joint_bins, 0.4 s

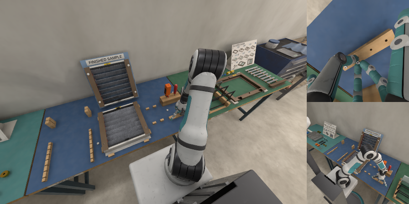R joints 37 36 116 0 28 -37, 429 -280 43, 0 0 -100, 100 0 0, 7, tips 0 -12 146, 109 -35 133, 7 9 146, -7 9 146, -109 -35 133. Torso joints 753. Base. Camera 13 154 846, 59 -26 -77, -40 -92 0

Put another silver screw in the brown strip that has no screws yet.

127 122 130 128 131 129 9 128 128 128 128 128 128 128 128 128 128 128 128 128 128 128 128 128 128 128
